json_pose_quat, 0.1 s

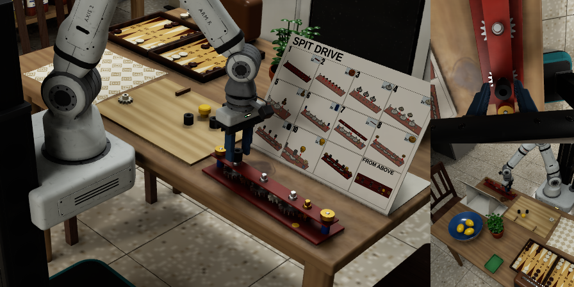R 280 -325 70, -1 0 -100, -100 7 1, 39. Base. Camera -783 -1266 920, 63 60 -50, 70 -71 3
{"arm": {"position": [0.280, -0.325, 0.070], "rotation": [0.001, 0.681, -0.732, -0.003], "gripper": 0.039}, "base": [0.000, 0.000, 0.000]}

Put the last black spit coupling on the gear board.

{"arm": {"gripper": 0.015}}
